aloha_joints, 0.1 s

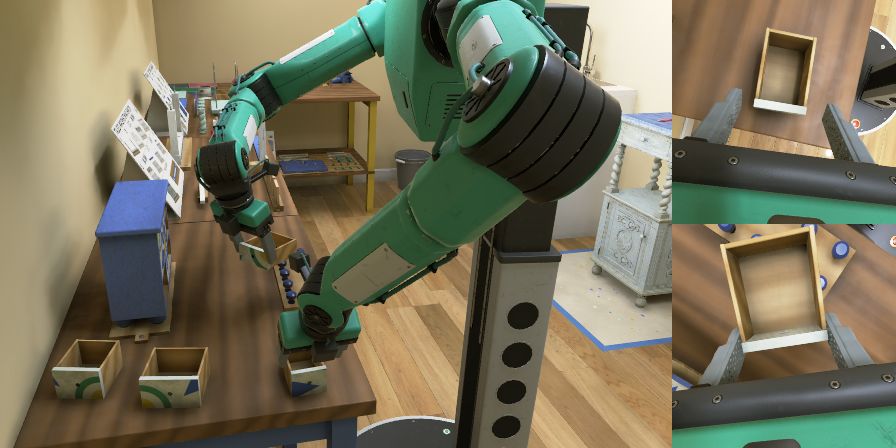R joints 62 5 -93 90 73 -101 38, 419 46 133, -22 -26 -94, -76 65 -1, 74. L joints 66 80 -123 120 -96 18 -51, 321 319 80, 12 -54 -84, -98 -22 0, 79. Torso joints 857. Base. Camera 343 1092 625, -7 -92 -39, -100 7 1
[1.147, 1.395, -2.146, 2.090, -1.669, 0.310, -0.884, 0.72, 1.074, 0.093, -1.625, 1.568, 1.277, -1.756, 0.657, 0.67, 0.857, 0.000, 0.000, 0.000]

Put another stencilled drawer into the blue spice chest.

[1.145, 1.393, -2.147, 2.087, -1.669, 0.307, -0.884, 0.72, 1.100, 0.105, -1.653, 1.594, 1.263, -1.763, 0.529, 0.58, 0.858, 0.000, 0.000, 0.000]
